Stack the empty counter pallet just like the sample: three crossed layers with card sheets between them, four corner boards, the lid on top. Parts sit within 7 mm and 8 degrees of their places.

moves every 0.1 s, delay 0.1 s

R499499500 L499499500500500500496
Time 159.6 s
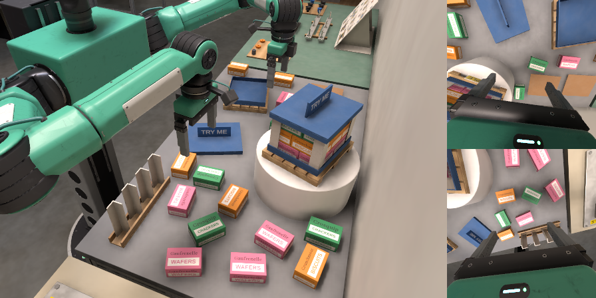C541 R489625400500600500451500413110e425585335 L548633486501600500548500588110e524591576

L500496504
L502492510
L507500521
L512517532500499500500
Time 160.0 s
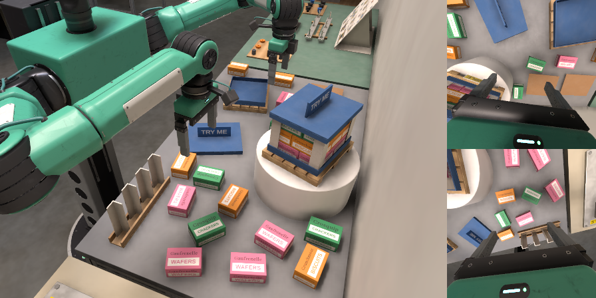C541 R489625400500600500451500413110e425585335 L549631489500600499548500588106e524592578

L514529539500498500500
L515533541
L515534541500498500500
L515534541e481514525
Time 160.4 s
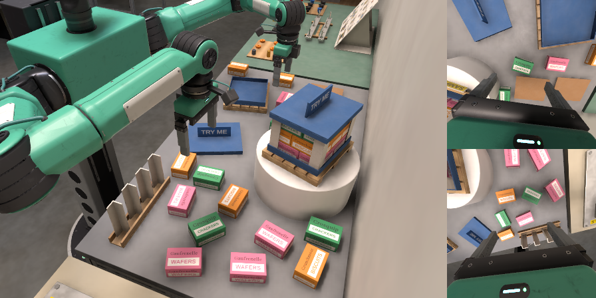C541 R490625401500600500451500413110e425585335 L556644506500600499546500589106e517599589

R498500499 L515535541500498499500
L515534540500498499500
L514533538
L513530534500499500500
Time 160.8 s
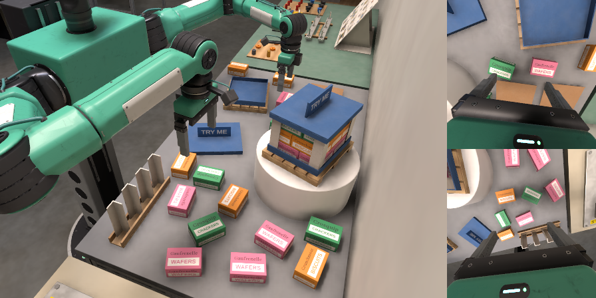C541 R489625400500600500451500413110e425585335 L563660524500600499543501590106e509606600

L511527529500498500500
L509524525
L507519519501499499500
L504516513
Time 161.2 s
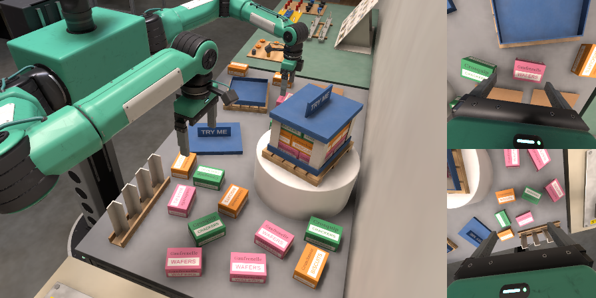C541 R489625400500600500451500413110e425585335 L569672537500600499542501591106e504610605

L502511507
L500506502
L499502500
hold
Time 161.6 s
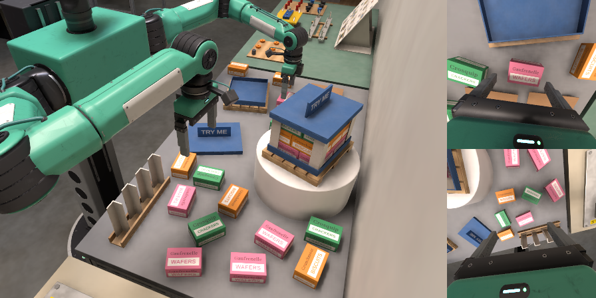C541 R489625400500600500451499413110e425585335 L570677540501600500542500591106e503611606

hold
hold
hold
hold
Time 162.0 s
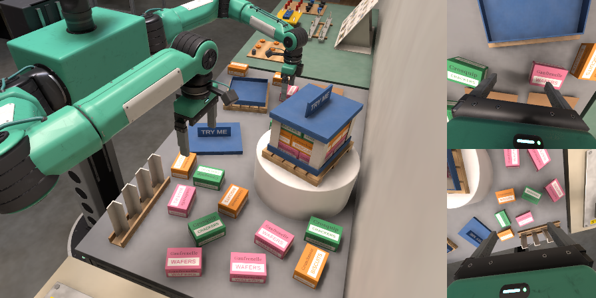C541 R489625400500600500451499413110e425585335 L570677540501600500542500591106e503611606

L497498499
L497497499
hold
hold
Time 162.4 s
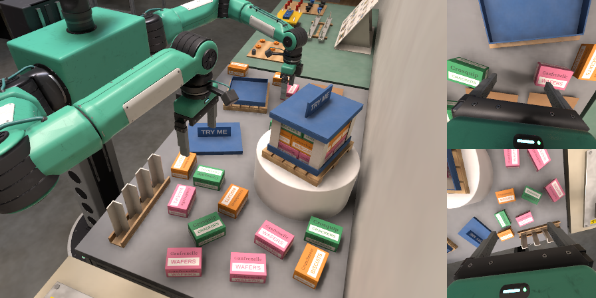C541 R489625400500600500451499413110e425585335 L569677540501600500542500591106e503611606

L499499500
L499497501500500500492
L500489504
L503482510
L508487522
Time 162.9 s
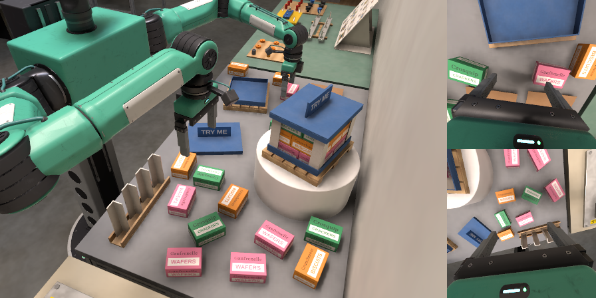C541 R489625400500600500451499413110e425585335 L570674541501600500542500591106e502611606

L512496532499500500500
L512503532
L510505528
L507507519
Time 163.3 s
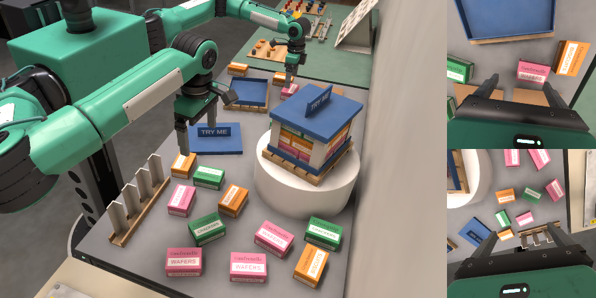C541 R489625401500600500451499413110e425585335 L575673554500600499542501591098e499612609

L504508512
L501507506
L499504502
L499501500
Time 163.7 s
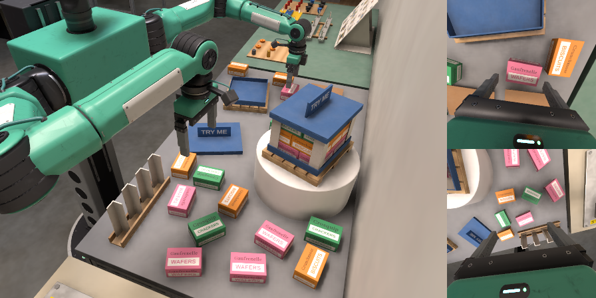C541 R489625400500600500451500413110e425585335 L577677559500600499542501591098e498612610

hold
hold
hold
L498508501500501500500
L498517502
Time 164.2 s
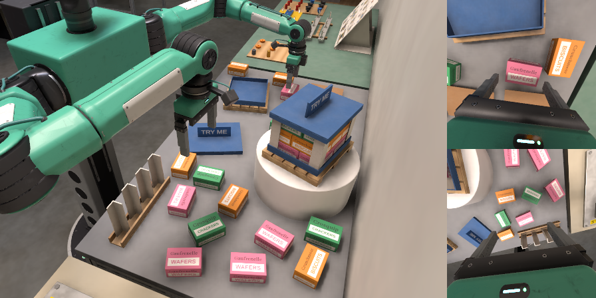C541 R489625400500600500451499413110e425585335 L577678559501600499542501591098e498612610

L499520502501501500500
L499518501
L499514499e505499497
L499510499e505498497
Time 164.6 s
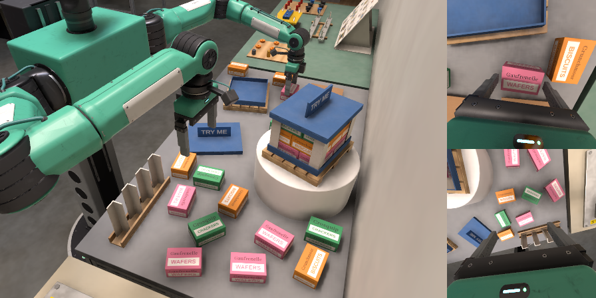C541 R489625400500600500451499413110e425585335 L577687560500600500543500590098e499613609

Le504499498
L498501500
hold
L499498500
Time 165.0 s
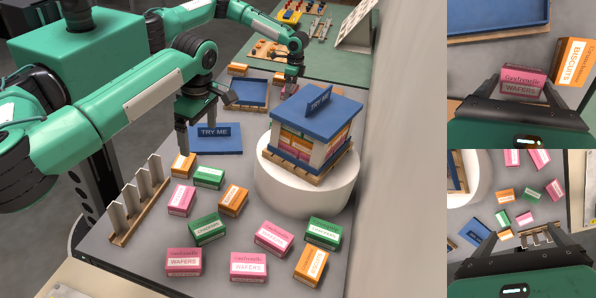C541 R489625400500600500451499413110e425585335 L577689560500600500543500590098e499613608

hold
hold
L499499500500500500480
hold
hold
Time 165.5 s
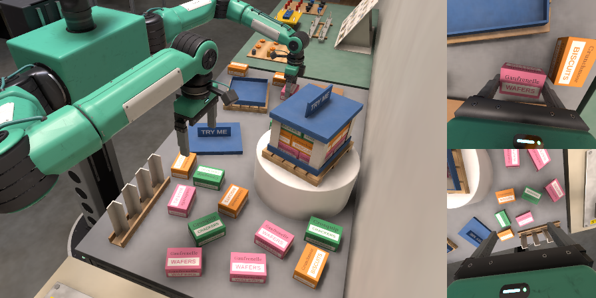C541 R489625400500600500451499413110e425585335 L577689560500600500543500590085e499613608

hold
L498491499
L496476499500501500492
L488466499500509500500
